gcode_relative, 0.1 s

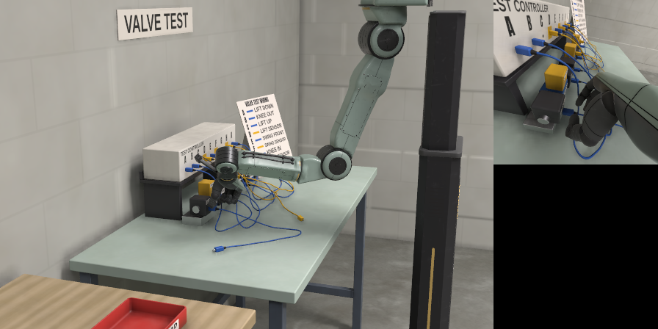R 599 84 69, 42 -7 -90, -18 -98 -1, 11, tips 22 35 129, 23 78 131, 8 52 89, -14 49 79. Base. Camera -183 2071 748, 31 -92 -24, -95 -32 -1

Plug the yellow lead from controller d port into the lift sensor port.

G91 G1 X-3.8 Y0.2 Z3.3 A0.0 B0.0 C0.0 S11.4
